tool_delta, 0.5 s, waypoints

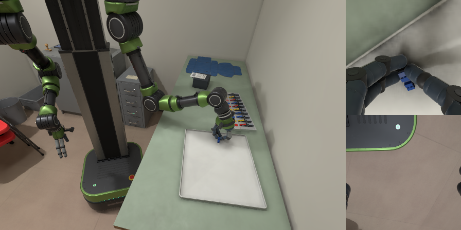R -617 824 711, 7 99 -13, 33 -15 -93, 126, tips 0 -75 146, 12 74 147, -12 74 147. L 263 635 641, 2 99 16, 70 10 -71, 0, tips 0 10 144, 12 -5 145, -12 -10 146. Base. Camera 1476, 2 62 79, 100 -3 0

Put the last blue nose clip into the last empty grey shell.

R501500500499500500500t500500500i500500500m500500500 L574465448502511523499t500496499i500501499m500505498 B500500500
